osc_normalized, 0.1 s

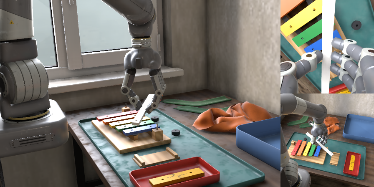R 403 -78 888, 0 0 -100, 84 -54 0, 15, tips 0 -21 176, 30 17 178, 0 17 178, -30 17 178. Camera 22 -1067 1197, 34 91 -25, 93 -36 -5

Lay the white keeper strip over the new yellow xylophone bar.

[0.011, 0.063, 0.000, -0.005, 0.000, 0.099, 1.00, 0.000, 0.000, 0.000, 0.000, 0.000, 0.000, 0.000, 0.000, 0.000, 0.000, 0.000, 0.000]
